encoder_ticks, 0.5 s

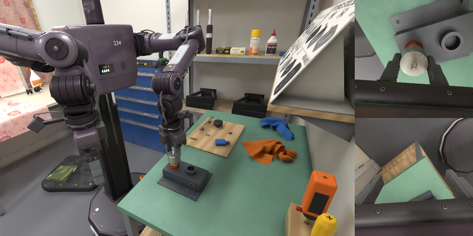R joints 125 54 -129 111 -74 15 -109, 450 -276 219, 0 0 -100, -95 31 0, 110. L joints 95 7 -114 84 -67 7 67, 470 -5 97, 0 0 -100, 98 -19 0, 44. Torso joints 734. Camera 873 -403 534, -61 66 -44, 74 67 -4
3475,2657,578,3316,1209,2220,807,110,3128,2124,746,3007,1287,2128,2811,44,734

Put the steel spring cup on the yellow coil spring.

3475,2657,578,3316,1209,2220,807,110,3122,2125,743,3003,1294,2123,2808,34,734
